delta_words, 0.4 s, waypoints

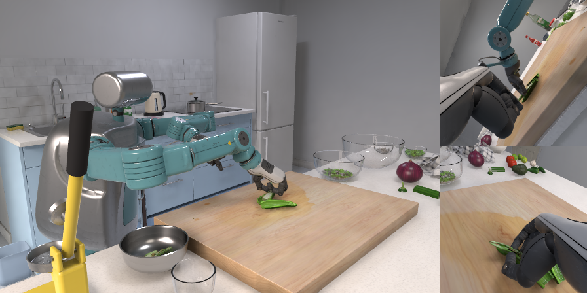R 150 380 1016, 4 88 47, 94 12 -31, 0, tips 18 34 107, 19 55 108, 6 43 74. L -3 322 1111, 55 82 -19, -52 51 69, 0, tips 21 -44 80, 18 -47 124, 6 -44 74. Camera 431, 0 22 98, 100 1 0

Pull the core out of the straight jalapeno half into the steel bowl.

R right 0 close 1t501505497i501494497m500500495 L right 0t500500500i499499501m500500500
